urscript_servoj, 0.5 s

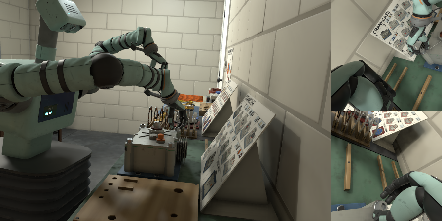R joints 114 18 -85 78 100 -58 51, 493 194 981, 0 0 -100, 57 82 0, 22, tips 13 22 104, 18 57 105, 3 57 105. L joints 86 130 -49 128 139 -78 41, 363 360 1144, 0 0 -100, -98 19 0, 0, tips 18 -37 67, 14 -40 105, 5 -37 62. Torso joints 201. Camera 741 -872 1241, -26 95 -18, 96 28 6
servoj([1.9823, 0.3117, -1.4762, 1.3563, 1.7395, -1.0076, 0.8873]) # right
rq_move(185) # right
set_thumb([0.013, 0.022, 0.104]) # right
set_index([0.018, 0.057, 0.105]) # right
set_middle([0.003, 0.057, 0.105]) # right
servoj([1.5052, 2.2623, -0.8513, 2.2391, 2.4246, -1.3537, 0.7093]) # left
rq_move(255) # left
set_thumb([0.018, -0.037, 0.067]) # left
set_index([0.014, -0.040, 0.105]) # left
set_middle([0.005, -0.037, 0.062]) # left
set_torso([0.201])

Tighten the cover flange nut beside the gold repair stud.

servoj([1.8030, 0.2464, -1.2294, 1.1309, 2.0940, -1.1763, 0.0008]) # right
rq_move(183) # right
set_thumb([0.013, 0.022, 0.105]) # right
set_middle([0.003, 0.056, 0.105]) # right
servoj([1.5067, 2.2653, -0.8523, 2.2407, 2.4260, -1.3528, 0.7077]) # left
